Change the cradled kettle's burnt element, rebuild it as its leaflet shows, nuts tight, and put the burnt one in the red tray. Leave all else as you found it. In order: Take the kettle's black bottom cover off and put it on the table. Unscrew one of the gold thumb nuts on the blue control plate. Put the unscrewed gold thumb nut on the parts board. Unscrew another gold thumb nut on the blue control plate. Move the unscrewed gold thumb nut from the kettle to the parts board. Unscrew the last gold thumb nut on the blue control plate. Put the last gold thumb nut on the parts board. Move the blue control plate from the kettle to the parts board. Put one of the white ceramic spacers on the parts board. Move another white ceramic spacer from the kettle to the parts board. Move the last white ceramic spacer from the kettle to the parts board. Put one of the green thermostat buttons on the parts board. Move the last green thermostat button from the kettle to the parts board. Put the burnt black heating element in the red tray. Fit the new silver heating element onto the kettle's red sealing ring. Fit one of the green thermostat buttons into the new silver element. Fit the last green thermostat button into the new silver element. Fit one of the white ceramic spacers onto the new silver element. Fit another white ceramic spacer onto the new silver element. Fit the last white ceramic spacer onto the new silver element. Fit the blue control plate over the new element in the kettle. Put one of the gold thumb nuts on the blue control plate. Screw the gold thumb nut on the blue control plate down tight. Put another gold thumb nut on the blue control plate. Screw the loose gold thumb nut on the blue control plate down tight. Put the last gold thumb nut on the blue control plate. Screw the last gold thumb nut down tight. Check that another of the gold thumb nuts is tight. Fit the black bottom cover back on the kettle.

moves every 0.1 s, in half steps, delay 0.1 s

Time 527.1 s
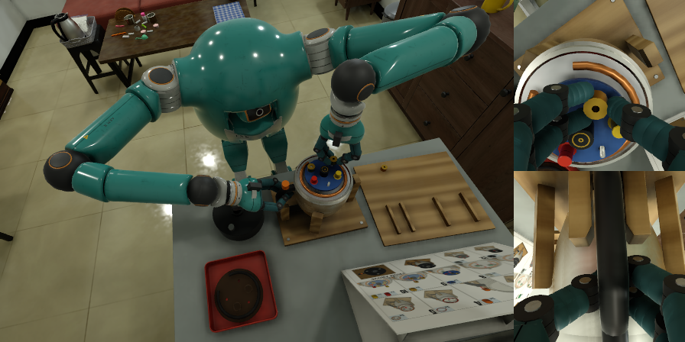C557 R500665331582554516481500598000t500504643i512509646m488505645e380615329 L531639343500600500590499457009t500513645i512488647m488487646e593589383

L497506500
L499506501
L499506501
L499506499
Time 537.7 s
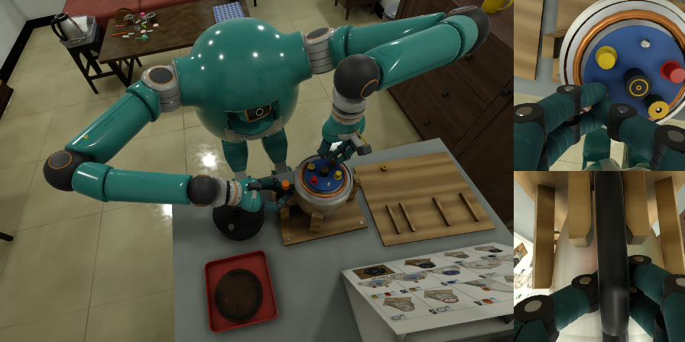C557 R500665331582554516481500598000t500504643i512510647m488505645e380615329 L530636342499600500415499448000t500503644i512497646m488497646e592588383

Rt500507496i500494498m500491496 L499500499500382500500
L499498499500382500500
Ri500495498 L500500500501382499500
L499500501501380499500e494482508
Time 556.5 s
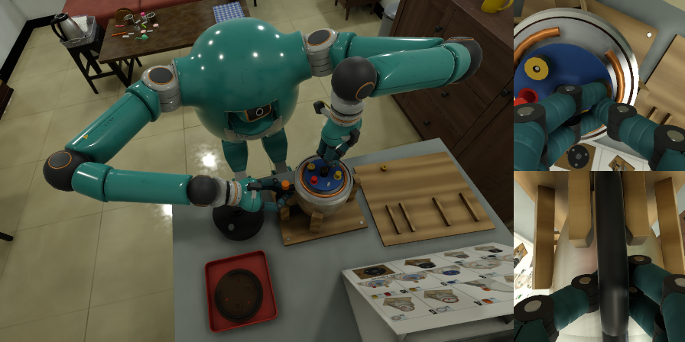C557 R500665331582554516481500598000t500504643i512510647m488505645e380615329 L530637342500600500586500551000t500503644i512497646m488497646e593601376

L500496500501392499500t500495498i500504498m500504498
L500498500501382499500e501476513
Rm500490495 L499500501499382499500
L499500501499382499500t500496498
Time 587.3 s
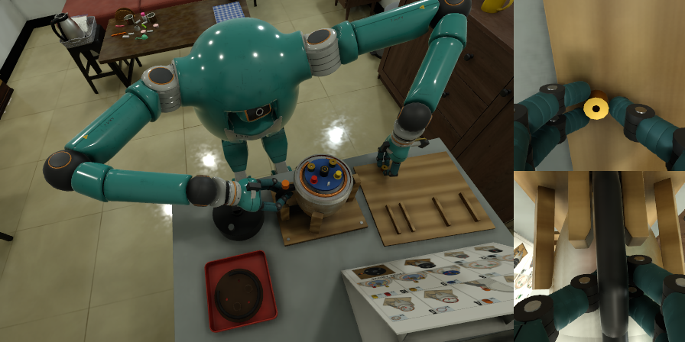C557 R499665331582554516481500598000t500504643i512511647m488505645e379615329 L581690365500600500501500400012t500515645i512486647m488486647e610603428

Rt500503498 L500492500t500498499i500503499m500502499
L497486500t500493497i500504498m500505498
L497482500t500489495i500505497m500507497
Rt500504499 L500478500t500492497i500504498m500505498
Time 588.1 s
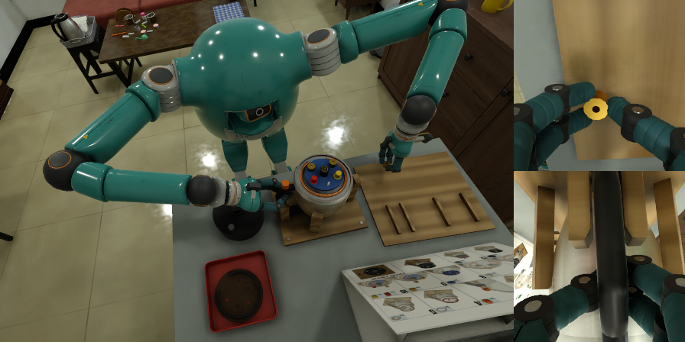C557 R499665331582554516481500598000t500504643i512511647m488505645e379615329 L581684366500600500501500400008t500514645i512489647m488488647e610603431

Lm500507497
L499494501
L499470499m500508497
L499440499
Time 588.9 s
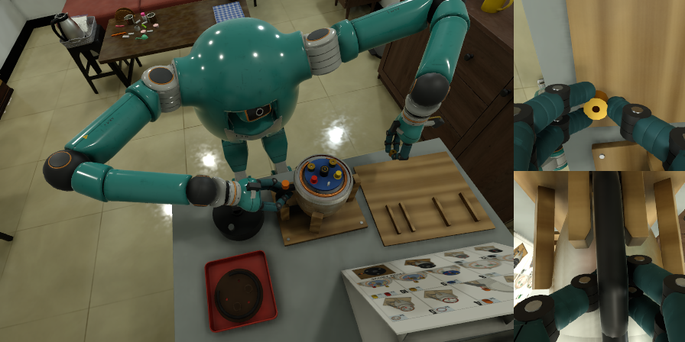C557 R499665331582554516481500598000t500504644i512511647m488505645e379615329 L581662365500600500499500400007t500513645i512489647m488488647e609603435

L475376483501538499500
L456388470501542501500
L430416451501542501500
L407446437501542499500
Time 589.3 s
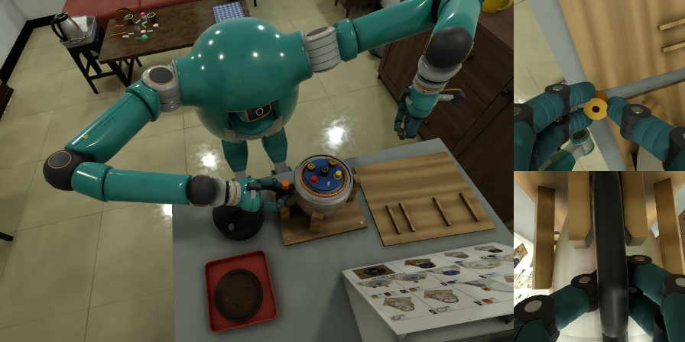C557 R499665331582554516481500598000t500504644i512511647m488505645e379615329 L574636361500600500471500404007t500513645i512489646m488488647e608596422

L395474430501542499500e463442391
L389492427500542500500
L390500428499540501500
L392504427499542501500
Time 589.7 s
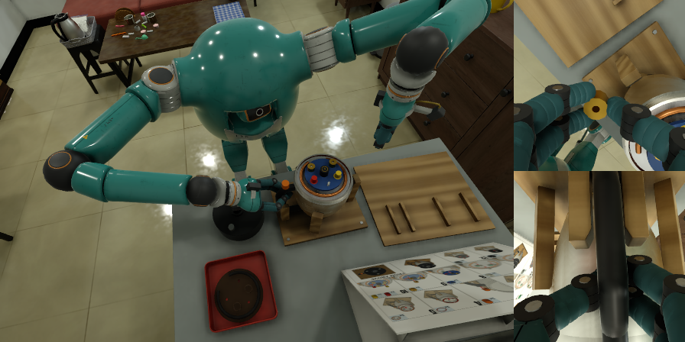C557 R499665331582554516481500598000t500504644i512511647m488505645e379615329 L552631346501600500442501418007t500513645i512489646m488488647e598585398

L395502430499542501500
L404504437499540501500e434482416
L428508453499536501500
L454512470499530501500
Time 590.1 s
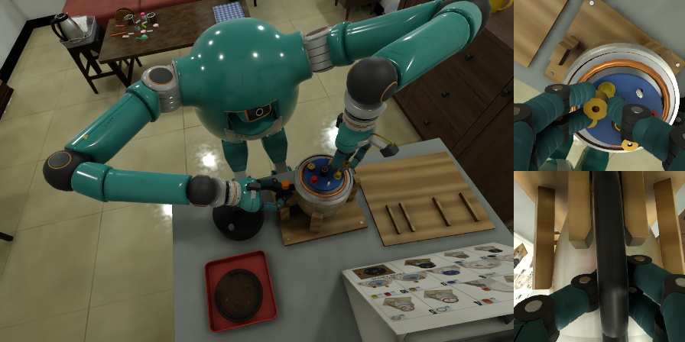C557 R499665331582554516481500598000t500504644i512511647m488505645e379615329 L530632331501600500420501440007t500513645i512489646m488488647e585581379

L479510484499516501500
hold
hold
L499500501500500500500
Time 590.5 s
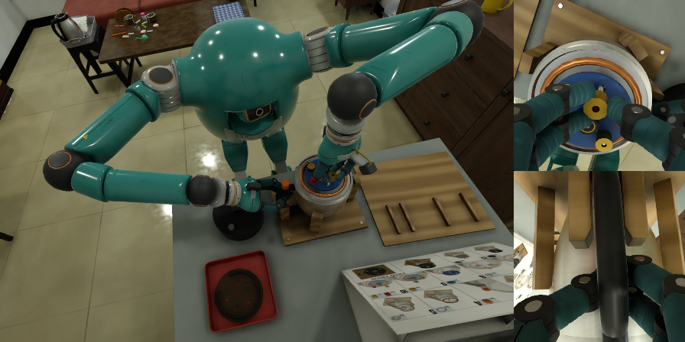C557 R499665331582554516481500598000t500504644i512511647m488505645e379615329 L526633328500600500415500448007t500513645i512489646m488488647e583582376

hold
L494508500
L492516500
L492518500
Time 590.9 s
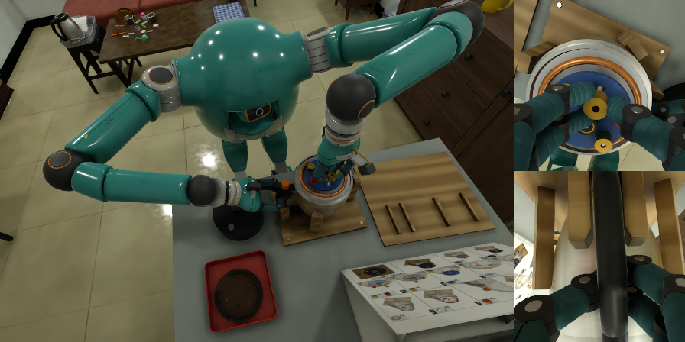C557 R499665331582554516481500598000t500504644i512511647m488505645e379615329 L525635328500600500414500448007t500513645i512489646m488488647e583582376

L497516500
L500512500
L499508499
L497506500m500509496
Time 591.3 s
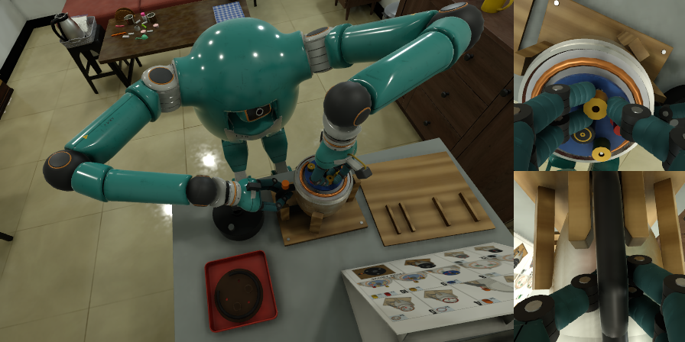C557 R499665331582554516481500598000t500504644i512511647m488505645e379615329 L525638328500600500414500448007t500513645i512489646m488488647e583583375

L497506500
L500506500
L500508500
L499508499
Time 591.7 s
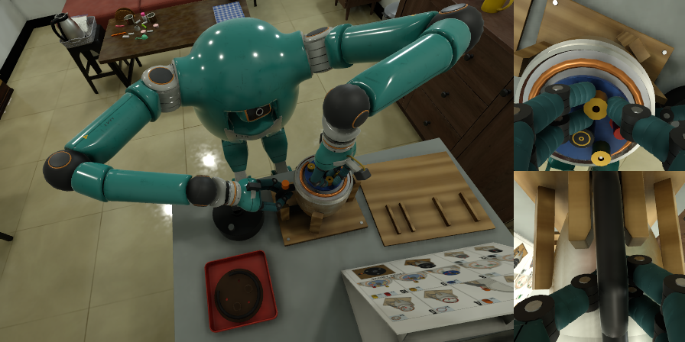C557 R499665331582554516481500598000t500504644i512511647m488505645e379615329 L525639329500600500414500448007t500513645i512489646m488488646e584584375

L499508499
hold
hold
hold
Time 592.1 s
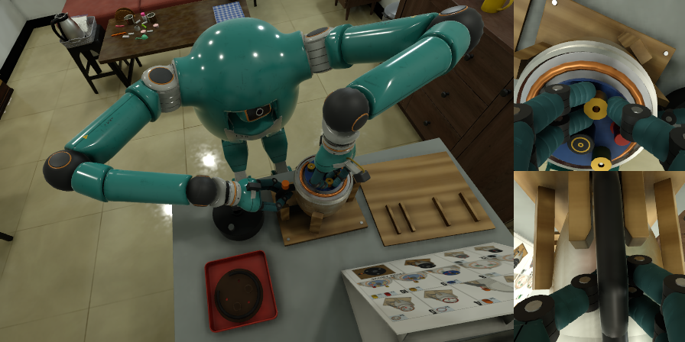C557 R499665331582554516481500598000t500504644i512511647m488505645e379615329 L525641328500600500415500448007t500513645i512489646m488488646e584584375

L497500500
L497500500501506501500
L497502500501526501500
L497500500500548500500e501504499
L499500501500560500500
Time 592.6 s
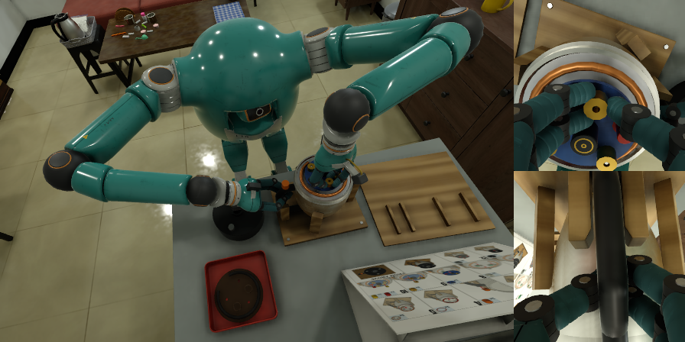C557 R499665331582554516481500598000t500504644i512511647m488505645e379615329 L525641328500600500408500460007t500513645i512489646m488488646e584585375

L499500501500562500500
L497502500500562500500
L497502500500558500500e499504496
L497500500500536500500
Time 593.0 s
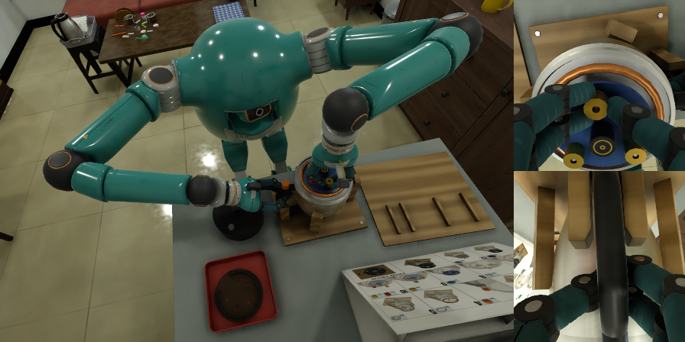C557 R499665331582554516481500598000t500504644i512511647m488505645e379615329 L525641329500600500401500510007t500513645i512489646m488488646e584587374

Lt500493497i500505498m500506498
Lt500498499i500502499m500502499
Lt500501500i500499500m500499500
Lt500502500i500498500m500498500
Lt500502500i500498500m500498500
hold
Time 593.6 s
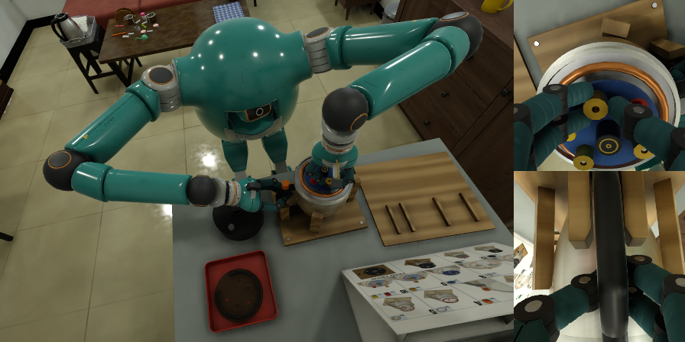C557 R499665331582554516481500598000t500504644i512511647m488505645e379615329 L525641329500600500401500515011t500515645i512487647m488486647e584587374

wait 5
L499502501m500500499
hold
hold
Rt500503498
Lm500500501
L500496500
L500492500
L497484500
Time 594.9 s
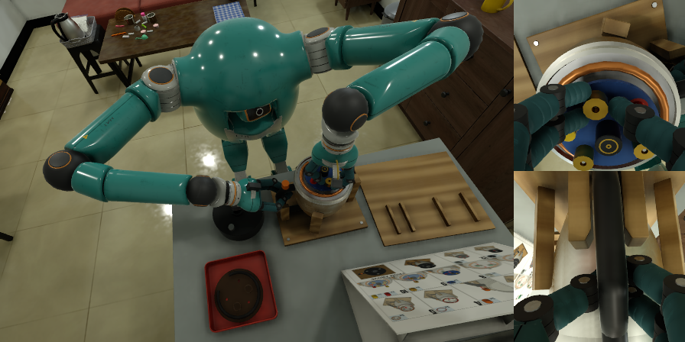C557 R499665331582554516481500598000t500503643i512511647m488505645e379615329 L525641329500600500401500515013t500515645i512486647m488485646e585587374

L497480500
L499482499501478499500t500496501m500505500
L499490499501436499500
L499496499500408500500t500496500m500505500e494482508
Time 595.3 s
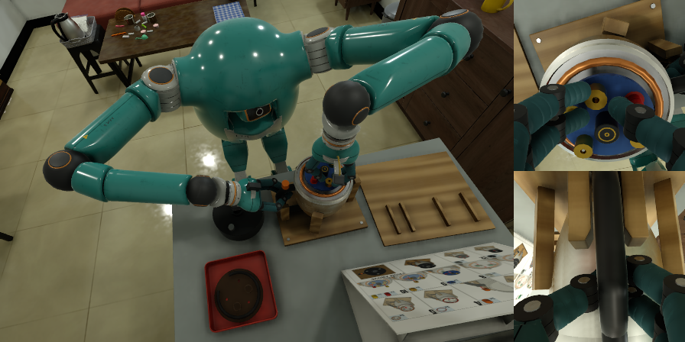C557 R499665331582554516481500598000t500503643i512511647m488505645e379615329 L525637329500600500400500502011t500514645i512485647m488487647e584585374

L499496499499400499500t500495500m500505500
L500496500499396499500t500495500m500505500
L497496500500398500500t500495500m500505500
L497496500500398500500t500498499i500502499m500502499e494480508
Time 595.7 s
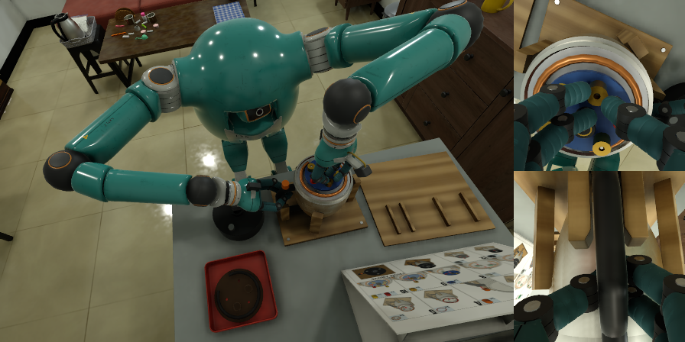C557 R499665331582554516481500598000t500503643i512511647m488505645e379615329 L525636329500600500426500433002t500508646i512485647m488493647e583582376

L499496499501396499500t500494497i500506498m500505498
L500496500501398499500t500491495i500510497m500507496
L500496500500398497500t500491496m500507497e491478511
L500494500499398499500
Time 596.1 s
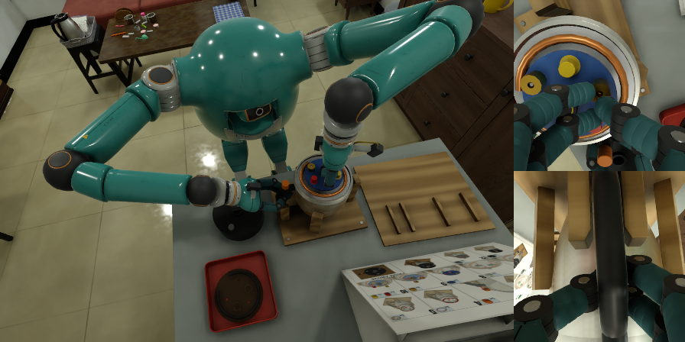C557 R499665331582554516481500598000t500503643i512511647m488505645e379615329 L525635329499600501493501400000t500503643i512492645m488496645e581577378

L497494500499396499500
L499496499500396500500i500503499
L501498499500398500500m500507497e500498503
L501500499501398499500t500494497
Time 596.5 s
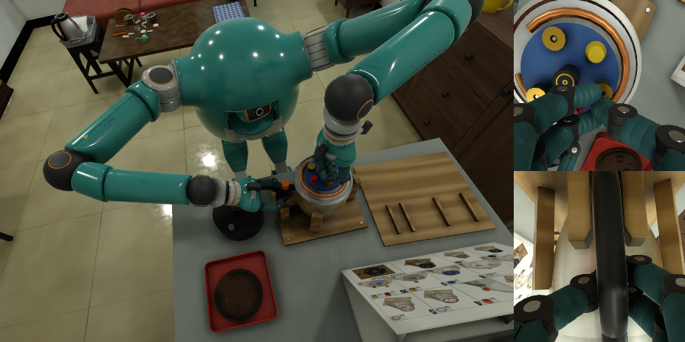C557 R499665331582554516481500598000t500503643i512511647m488505645e379615329 L525634329499600500565500424000t500502643i512493644m488496646e581575380

L500504500501396499500e501504499
L497502500499398499500
L500504500499398499500
L499502499500398500500
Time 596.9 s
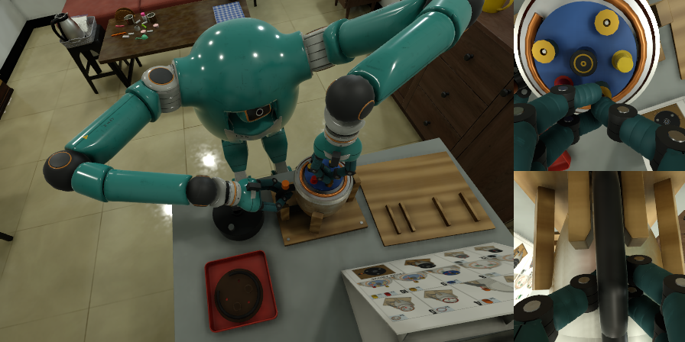C557 R499665331582554516481500598000t500503643i512511647m488505645e379615329 L526635329500600500598500482000t500502643i512493644m488496645e580575380

L497502500501396499500
L497502500501420499500
Rt500503499 L499500499500462500500
L500500500
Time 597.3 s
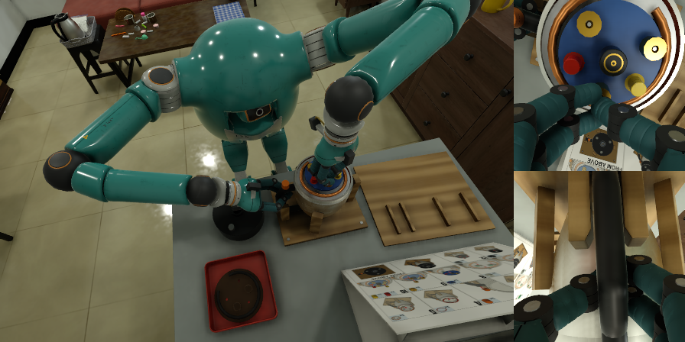C557 R499665331582554516481500598000t500503643i512511647m488505645e379615329 L525635329500600500587500550000t500502643i512494644m488496645e579572381

hold
hold
L499506499
L500512497500500497500e494496497
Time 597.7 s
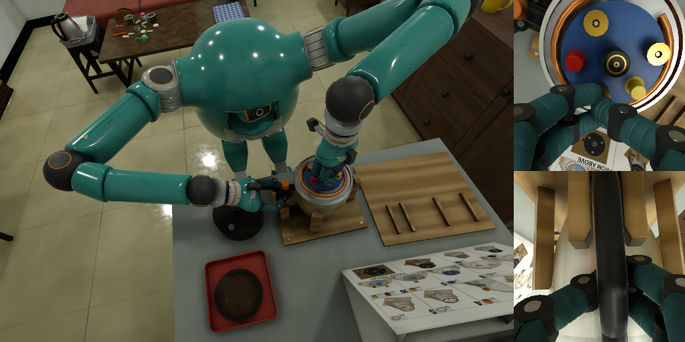C557 R499665331582554516481500598000t500503643i512511647m488505645e379615329 L526635329500600500584501554000t500502643i512494644m488496645e579572381

L500516497e493494499
L496516499500508500500e497498497
L497514500501548501500e506510494
L500514500501594501500m500506498e511520492
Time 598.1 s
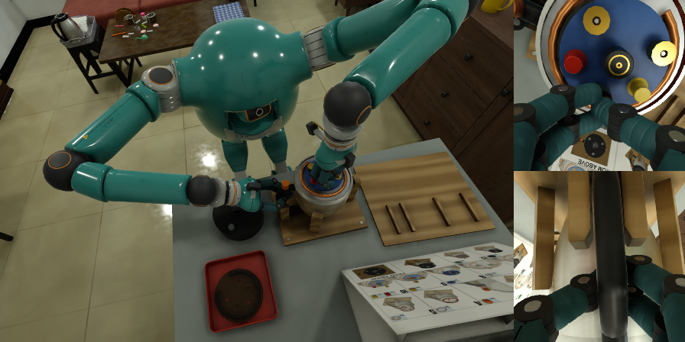C557 R499665331582554516481500598000t500503644i512511647m488505645e379615329 L526638328500600499586500552000t500503643i512494644m488497645e578571381

L500514500501616501500
L500514500500620500500
L500514500501620499500
L500514500503620500500e509522489
